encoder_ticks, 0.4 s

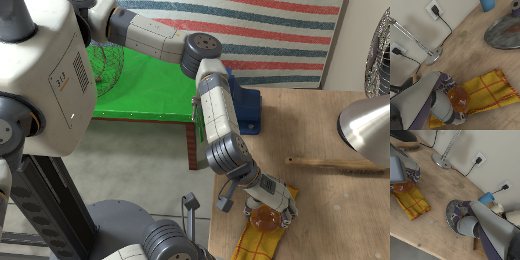R joints 63 78 -62 117 -118 66 -138, 520 -359 525, -1 -1 -100, 100 0 -1, 0, tips 33 78 95, 29 110 121, 5 40 64, -10 37 59, -22 37 54. L joints 74 -3 -86 74 38 -77 72, 590 -152 444, 0 0 -100, -99 16 0, 65, tips 14 -3 125, 21 -83 125, 4 -84 125, -12 -77 121, -28 -80 109. Torso joints 706. Base. Camera 508 -594 1252, -12 65 -75, 99 13 -4
2760,2931,1343,3380,702,2796,480,0,33,78,95,29,110,121,5,40,64,-10,37,59,-22,37,54,2890,2011,1069,2889,2484,1173,2862,65,14,-3,125,21,-83,125,4,-84,125,-12,-77,121,-28,-80,109,706,0,0,2048

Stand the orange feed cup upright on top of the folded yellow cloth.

2760,2931,1343,3380,702,2796,479,0,33,78,95,29,109,121,6,40,64,-10,37,59,-22,37,54,2889,2011,1069,2888,2484,1173,2862,71,14,0,124,21,-86,125,3,-87,126,-12,-81,121,-28,-84,109,706,0,0,2048
